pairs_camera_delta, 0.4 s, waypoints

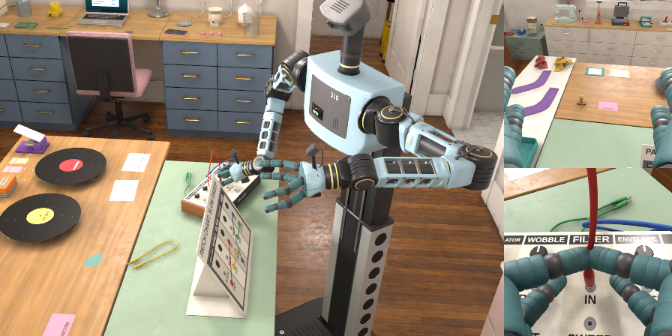R -130 32 2290, -80 20 57, 45 -45 78, 0, tips 19 -4 109, 19 7 110, -19 27 131, -19 -27 131. L 35 40 1310, -99 14 2, -6 -55 84, 112, tips 19 66 131, 19 -66 131, -19 -66 131, -19 66 131. Base. Camera 1374, 2 -84 -54

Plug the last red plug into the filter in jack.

R: position x=+0 y=+6 z=+4 thumb thumb_x=+0 thumb_y=+10 thumb_z=-9 index index_x=+0 index_y=-16 index_z=-14 middle middle_x=+0 middle_y=-1 middle_z=+0 ring ring_x=+0 ring_y=+0 ring_z=+0 | L: position x=+0 y=+0 z=+0 rotation rx=+0.1 ry=+0.0 rz=+0.0 | base forward=+0 left=+0 turn_left=+0.0
